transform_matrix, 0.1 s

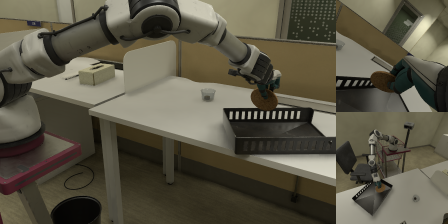R 940 -580 147, 40 -2 -92, 92 -6 40, 1, tips 16 40 123, 24 56 125, 7 57 124, -10 43 56. Camera -111 -856 504, 77 51 -38, 55 -84 -1
matrix: 0.059 0.916 0.396 0.940 0.998 -0.057 -0.018 -0.580 0.006 0.397 -0.918 0.147; gripper: 0.001; thumb: 0.016 0.040 0.123; index: 0.024 0.056 0.125; middle: 0.007 0.057 0.124; ring: -0.010 0.043 0.056

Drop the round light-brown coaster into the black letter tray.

matrix: 0.085 0.924 0.372 0.951 0.996 -0.077 -0.037 -0.601 -0.006 0.374 -0.927 0.110; gripper: 0.000; thumb: 0.017 0.050 0.119; index: 0.022 0.049 0.122; middle: 0.006 0.050 0.121
